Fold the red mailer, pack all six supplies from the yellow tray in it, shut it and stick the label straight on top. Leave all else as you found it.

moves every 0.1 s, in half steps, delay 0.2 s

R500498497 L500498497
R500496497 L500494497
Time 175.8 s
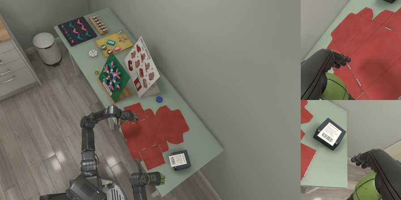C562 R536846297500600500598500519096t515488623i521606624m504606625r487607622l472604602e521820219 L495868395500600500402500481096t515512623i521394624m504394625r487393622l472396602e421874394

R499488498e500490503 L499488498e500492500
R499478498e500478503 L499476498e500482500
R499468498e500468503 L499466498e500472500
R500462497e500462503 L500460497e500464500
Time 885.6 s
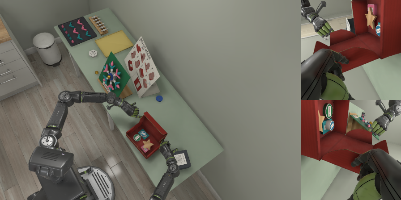C562 R565855353546553571416499554067t515488623i516596626m506544575r490540566l479539559e521814247 L510854415577553536458500591070t515512623i515397624m506457574r490460566l479461560e390827417

Li500501500
hold
Li500499499
Ri499502500
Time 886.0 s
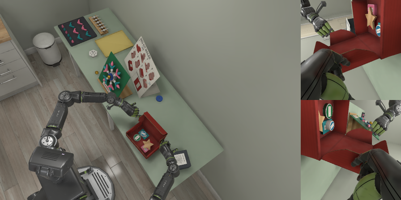C562 R565855353546553571416499554067t515488623i516596626m506544575r490540566l479539559e522814247 L510855415577553536458500591067t515512623i515403626m506457574r490460566l479461560e390827417

hold
Ri500501500 Li500498500
hold
Ri500502499 Li500499500
Ri500503499
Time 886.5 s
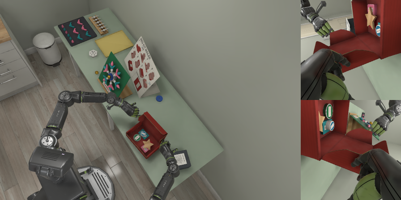C562 R565855353546553571416500554067t515488623i515595626m506544575r490540566l479539559e521814247 L510855415577553536458500591067t515512623i515404626m506457574r490460566l479461560e390827417

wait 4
Ri499502500
hold
Ri499501500
hold
Ri500502499
hold
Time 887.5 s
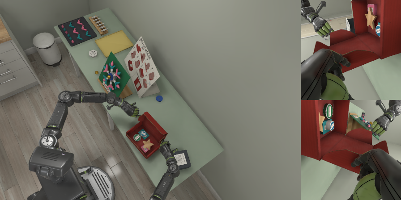C562 R565855353546553571416500554067t515488623i515595626m506544575r490540566l479539559e521814247 L510855415577553536458500591066t515512623i516404626m506457574r490460566l479461560e390827417

Ri500503499
hold
Ri500503500
Ri500502500
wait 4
Ri500503499
hold
hold
R496498498
R494498499i500502500 L498498497
R492498499 L497498495
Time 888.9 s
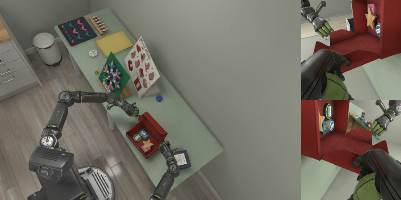C562 R565855353546553571416500554067t515488623i516595626m506544575r490540566l479539559e521814247 L510855415577553536458500591066t515512623i516405626m506457574r490460566l479461560e390827417

R489500498 L495498493
R487502495 L490500490
R484502492 L488502486
R485504489 L485504486
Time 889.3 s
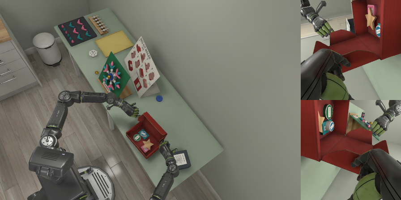C562 R564855353546553571416499554066t515488623i515594626m506544575r490540566l479539559e521813246 L510855414577553536458500591066t515512623i516405626m506457574r490460566l479461560e389827417

R484506487 L485504486
R481506487i500504499 L482506486
R482508486i500505499 L483508483
R484508484 L483510483i501497500
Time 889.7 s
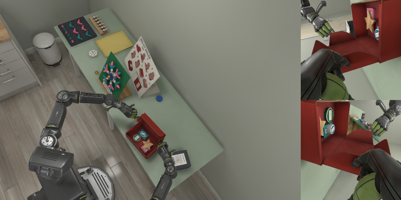C562 R561856351546553571416500554066t515488623i515594626m506544575r490540566l479539559e521813242 L507856412577553536458500591066t515512623i515405626m506457574r490460566l479461560e386827417

R487508485i501504499 L486510483
R487508485 L488508486
R485510486 L486510488i500496499
R486512488 L486510488i500495498
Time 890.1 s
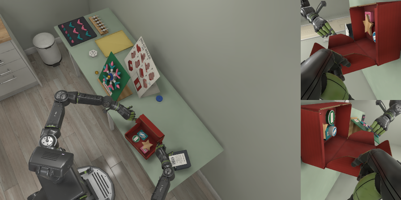C562 R558858348546553571416500554067t515488623i515596626m506544575r490540566l479539559e521814238 L504858409577553536458500591066t515512623i516405627m506457574r490460566l479461560e383827417

R487512489i500502500 L488510486i500494498
R489510491i500501500 L489508488e496494501
R491508491e500498500 L491506491
Re500496500
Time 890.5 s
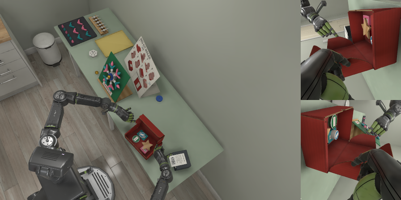C562 R555861345546553571416500554068t515488623i516597626m506544575r490540566l479539559e521815235 L501861406577553536458500591067t515512623i516403626m506457574r490460566l479461560e381828417

Ri499503500 Li500498500
Ri499507499 Li499500500
Ri499507498 Li500501500
Li500501500
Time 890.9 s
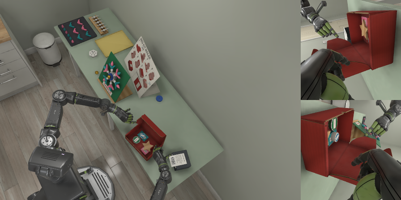C562 R554862345546553572416500554068t515488623i516599626m506544575r490540566l479539559e520815234 L500861405577553536458500591068t515512623i516400625m506457574r490460566l479461560e380826418

Ri500503499 Li500501500
hold
R500496497 L499496496i500501501
Li500501501
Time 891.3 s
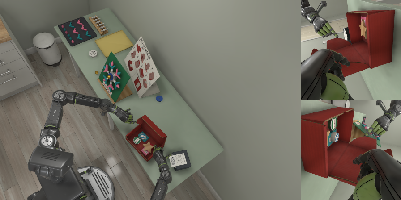C562 R554862345546553571416500554071t515488623i515604624m506544575r490540566l479539559e520815234 L500862405577553536458500591067t515512623i515402625m506457574r490460566l479461560e380826418

hold
hold
Li500499499
Li500498499
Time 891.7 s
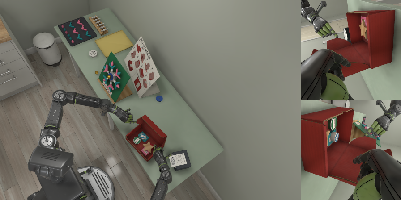C562 R554862344546553571416500554072t515488623i515605624m506544575r490540566l479539559e520815234 L500862405577553536458500591066t515512623i515405627m506457574r490460566l479461560e380826418

Li500497499
Li500496499
hold
hold
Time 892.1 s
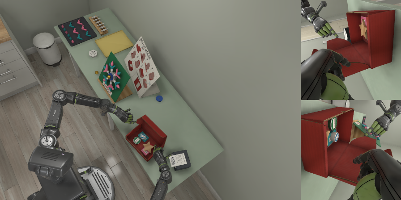C562 R554862344546553571416500554072t515488623i515605624m506544575r490540566l479539559e520815234 L500862405577553536458500591067t515512623i516404626m506457574r490460566l479461560e380826418

Li500499500
hold
Li500501500
hold
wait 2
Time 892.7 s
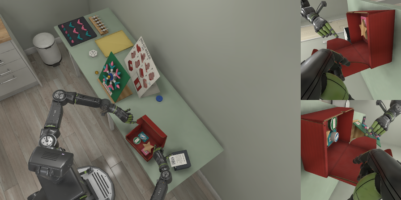C562 R554862344546553571416500554072t515488623i515605624m506544575r490540566l479539559e520815234 L500862405577553536458500591067t515512623i516403626m506457574r490460566l479461560e380826418

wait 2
Li500500501
Li500501501
Li500501500
hold
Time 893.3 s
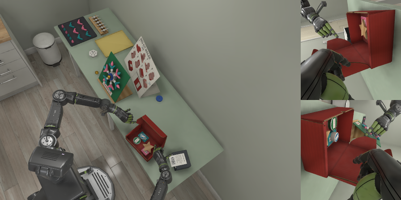C562 R554862344546553571416500554072t515488623i515605624m506544575r490540566l479539559e520815234 L500862405577553536458500591066t515512623i516404626m506457574r490460566l479461560e380826418

Li500498499
Li500497499
hold
hold
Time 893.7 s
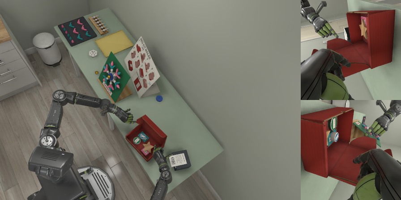C562 R554862344546553571416500554072t515488623i515605624m506544575r490540566l479539559e520815234 L500862405577553536458500591066t515512623i516406626m506457574r490460566l479461560e380826418

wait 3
Li499500500
hold
hold
Li500500501
hold
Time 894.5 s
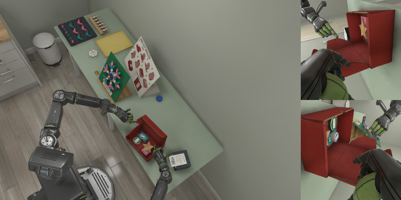C562 R554862344546553571416500554072t515488623i515605624m506544575r490540566l479539559e520815234 L500862405577553536458500591066t515512623i515405626m506457574r490460566l479461560e380826418

hold
hold
Li500498499
L499498498i500496499
Li501495498
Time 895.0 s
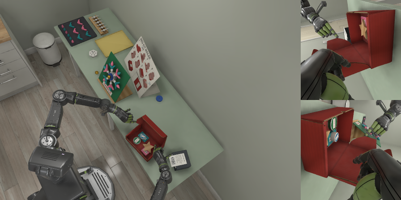C562 R554862344546553571416500554072t515488623i515605624m506544575r490540566l479539559e520815234 L500861405577553536458500591066t515512623i515406627m506457574r490460566l479461560e380826418

Li501494498
hold
hold
Li500499500
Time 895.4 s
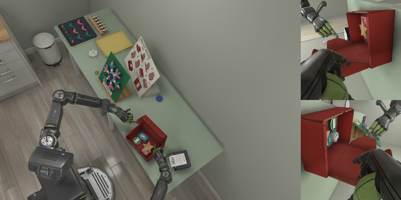C562 R554862344546553571416500554072t515488623i515605624m506544575r490540566l479539559e520815234 L500862405577553536458500591067t515512623i516403625m506457574r490460566l479461560e380826418

hold
Li499501501
Li499502501
hold
Li500501500
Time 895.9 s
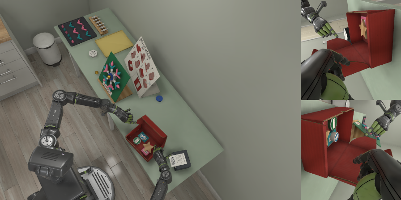C562 R554862344546553571416500554072t515488623i515605624m506544575r490540566l479539559e520815234 L500862405577553536458500591068t515512623i516401626m506457574r490460566l479461560e380826418

Li500499499
Li500498499
Li500497499
hold
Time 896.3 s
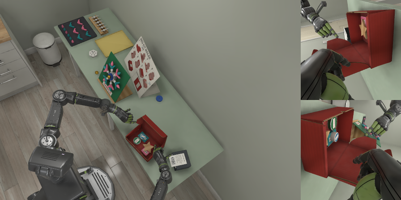C562 R554862344546553571416500554072t515488623i515605624m506544575r490540566l479539559e520815234 L500862405577553536458500591067t515512623i515404626m506457574r490460566l479461560e380826418

hold
Li500499500
hold
Li501500500
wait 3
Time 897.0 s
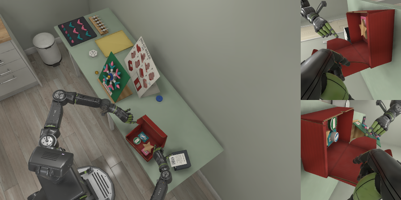C562 R554862344546553571416500554072t515488623i515605624m506544575r490540566l479539559e520815234 L500862405577553536458500591067t515512623i515403626m506457574r490460566l479461560e380826418

Li499500500
hold
Li499501500
hold
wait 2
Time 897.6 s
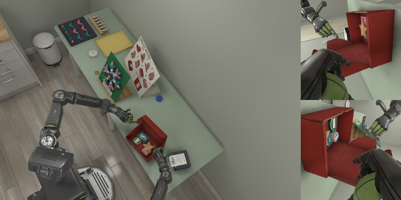C562 R554862344546553571416500554072t515488623i515605624m506544575r490540566l479539559e520815234 L500862405577553536458500591066t515512623i515404626m506457574r490460566l479461560e380826418

hold
hold
Li500500501
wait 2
Li501499499
Li501497499
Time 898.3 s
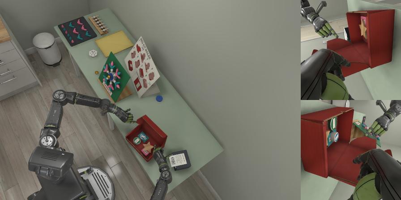C562 R554862344546553571416500554072t515488623i515605624m506544575r490540566l479539559e520815234 L500862405577553536458500591066t515512623i515405627m506457574r490460566l479461560e380826418

Li500494498
Li500494498
hold
Li500497499
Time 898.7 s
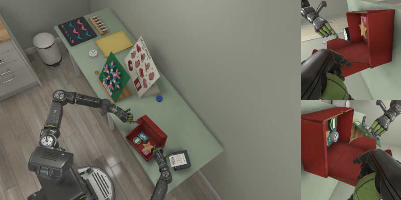C562 R554862344546553571416500554072t515488623i515605624m506544575r490540566l479539559e520815234 L500862405577553536458500591067t515512623i516404626m506457574r490460566l479461560e380826418

Li500498500
Li499500500
hold
Li499502500
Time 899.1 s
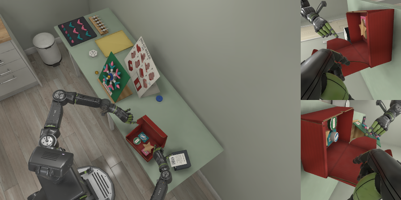C562 R554862344546553571416500554072t515488623i515605624m506544575r490540566l479539559e520815234 L500862405577553536458500591068t515512623i516400625m506457574r490460566l479461560e380826418

hold
Li500501501
Li500501501
hold
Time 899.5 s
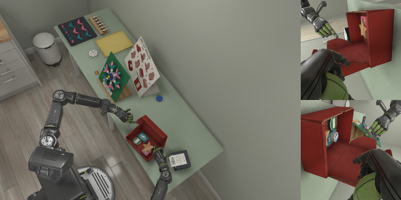C562 R554862344546553571416500554072t515488623i515605624m506544575r490540566l479539559e520815234 L500862405577553536458500591067t515512623i515403625m506457574r490460566l479461560e380826418

Li501501500
Li501500500
Li500498499
hold
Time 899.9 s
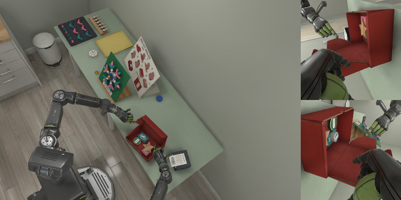C562 R554862344546553571416500554072t515488623i515605624m506544575r490540566l479539559e520815234 L500862405577553536458500591066t515512623i515405626m506457574r490460566l479461560e380826418

Li500497499
hold
hold
Li500499500
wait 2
